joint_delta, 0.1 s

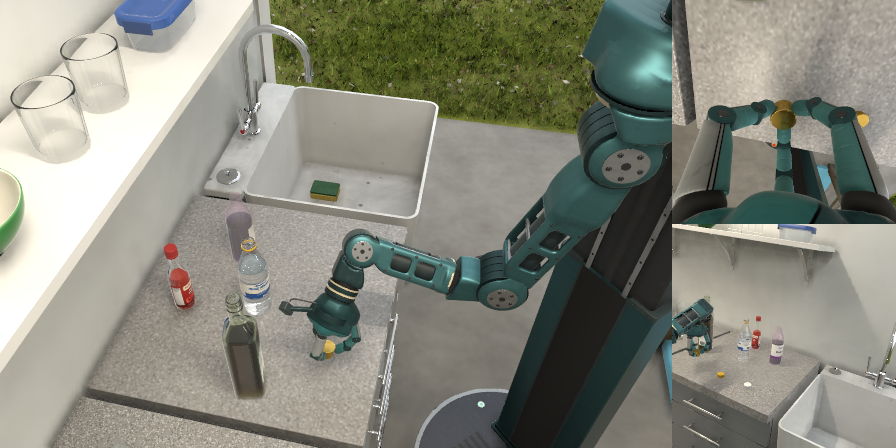R joints 41 13 95 39 -85 111, 445 -226 71, 12 -7 -99, -87 -49 -7, 25, tips 0 -21 151, 17 10 151, -19 11 152. Torso joints 813. Camera 798 384 1120, -37 -60 -71, -85 53 -1

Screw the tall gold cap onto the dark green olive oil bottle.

R492462605505539525485t500524487i472484481m531481478
